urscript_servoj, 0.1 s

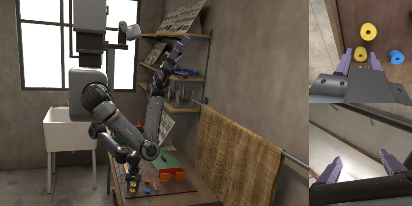R joints 42 7 -21 136 49 -5 -39, 395 -308 923, 26 -46 85, 53 80 27, 94. L joints -4 -1 -56 86 35 -83 103, 257 -48 35, 0 -1 -100, 99 -14 0, 43. Torso joints 626. Base. Camera 86 -1277 914, 20 95 -25, 98 -19 8
servoj([0.7271, 0.1244, -0.3707, 2.3666, 0.8553, -0.0913, -0.6869]) # right
rq_move(0) # right
servoj([-0.0760, -0.0167, -0.9760, 1.5052, 0.6104, -1.4512, 1.7989]) # left
rq_move(139) # left
set_torso([0.626])
set_base([0.000, 0.000, 0.0000])

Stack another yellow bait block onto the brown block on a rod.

servoj([-0.0862, -0.0278, -0.9575, 1.4798, 0.5985, -1.4200, 1.7921]) # left
